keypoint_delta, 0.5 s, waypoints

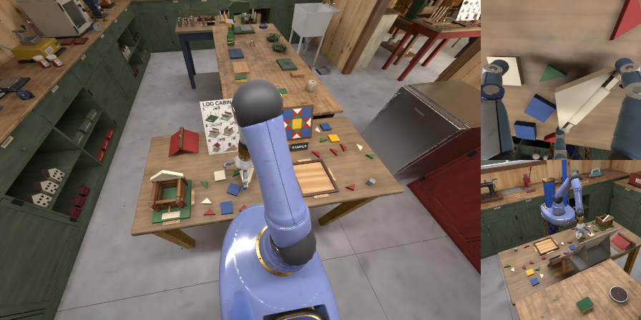R 5 724 430, -11 99 4, 95 11 -30, 142, tips 0 -91 142, 81 45 140, -81 45 141. Base. Head -8 55. Camera 770, 0 82 57, 100 0 0

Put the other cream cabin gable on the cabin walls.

R405442489466463375455519566t500500500i483499507m516499506 B500500500 E500500
